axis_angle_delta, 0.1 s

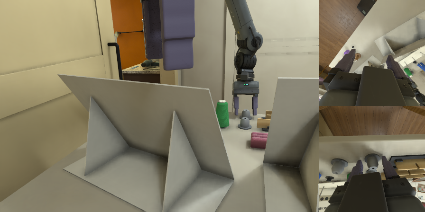R -114 -533 23, 15 34 -93, -92 39 0, 58. L 319 -26 330, 0 0 -100, 0 -100 0, 94. Base. Camera 382 242 355, -18 -93 -31, -98 21 -6

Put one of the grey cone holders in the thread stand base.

right position: 0.0 0.1 0.0; rotation: -0.28 -0.05 0.96 0.4; gripper: 1.8
base: 0.0 0.0 0.0
